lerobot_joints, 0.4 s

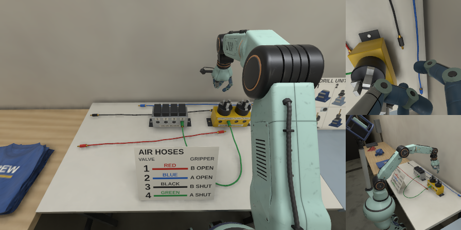R joints 14 36 66 -5 63 41, 607 -183 187, 10 -14 -98, 59 -79 17, 38, tips 0 29 102, 23 13 146, -23 13 146. Torso joints 281. Base. Camera 50 193 670, 66 -15 -74, -22 -98 0
{"j1.pos": 14.3, "j2.pos": 36.0, "j3.pos": 65.9, "j4.pos": -5.2, "j5.pos": 63.2, "j6.pos": 41.0, "grip.pos": 27, "thumb_x.pos": 0.0, "thumb_y.pos": 28.8, "thumb_z.pos": 102.3, "index_x.pos": 22.7, "index_y.pos": 13.4, "index_z.pos": 146.1, "middle_x.pos": -22.7, "middle_y.pos": 12.9, "middle_z.pos": 146.3, "t1.pos": 280.9, "forward.pos": 0.0, "left.pos": 0.0, "turn_left.pos": 0.0}

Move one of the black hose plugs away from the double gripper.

{"j1.pos": 13.7, "j2.pos": 46.3, "j3.pos": 62.0, "j4.pos": -4.0, "j5.pos": 60.2, "j6.pos": 54.1, "grip.pos": 27, "thumb_x.pos": 0.0, "thumb_y.pos": 28.7, "thumb_z.pos": 102.4, "index_x.pos": 22.7, "index_y.pos": 12.6, "index_z.pos": 145.6, "middle_x.pos": -22.7, "middle_y.pos": 13.0, "middle_z.pos": 146.4, "t1.pos": 280.9, "forward.pos": 0.0, "left.pos": 0.0, "turn_left.pos": 0.0}
